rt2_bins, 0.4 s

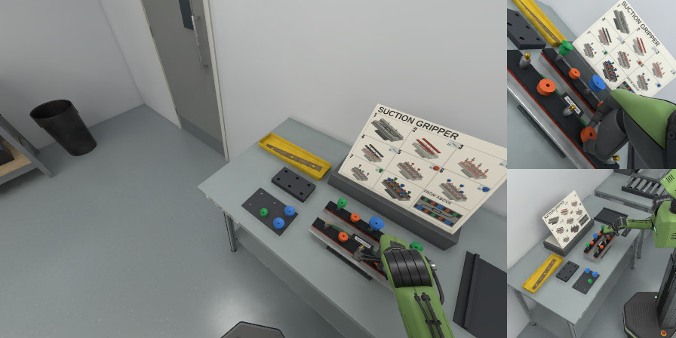R 394 -318 967, -7 -16 -99, 93 -38 0, 10, tips 12 29 124, 16 62 125, 6 45 63, -10 43 56. Base. Camera 129 13 1598, 66 11 -74, 17 -99 0

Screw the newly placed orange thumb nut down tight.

0 128 128 128 128 128 128 220 114 89 150 121 163 147 128 128 128 128 128 128 128 128 128
